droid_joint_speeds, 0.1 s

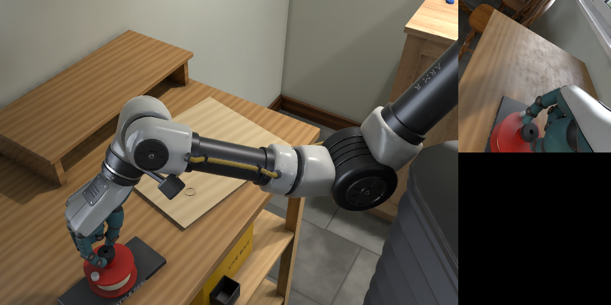R joints 26 0 85 17 -78 -27, 566 -178 910, 0 0 -100, 88 48 0, 2, tips 2 35 125, 29 59 125, 7 44 70, -10 42 62, -21 41 56. Torso joints 435. Camera 433 301 1548, -9 -73 -68, -99 12 1

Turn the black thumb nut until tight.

[0.00, 0.00, 0.00, 0.00, 0.00, 0.00, 1.00, 0.015, -0.004, -0.008, -0.011, 0.005, -0.003, 0.000, 0.000, 0.000, 0.000, 0.000, 0.000, 0.000, 0.000, 0.000, 0.000]
